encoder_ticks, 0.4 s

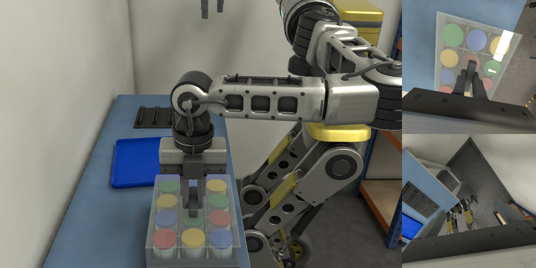R joints 111 73 -82 120 -70 111 -109, 331 -304 267, 0 0 -100, -34 -94 0, 110. L joints 97 106 -100 109 87 -87 -78, 274 518 94, 0 1 -100, -99 -15 0, 15. Torso joints 375. Base. Camera 191 1054 533, 11 -87 -48, -99 -13 1
3306,2876,1116,3412,1253,3307,812,110,3149,3259,911,3294,3035,1055,1163,15,375,0,0,2048

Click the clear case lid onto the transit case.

3305,2876,1115,3413,1252,3306,811,110,3150,3259,917,3295,3034,1047,1164,0,375,0,0,2048
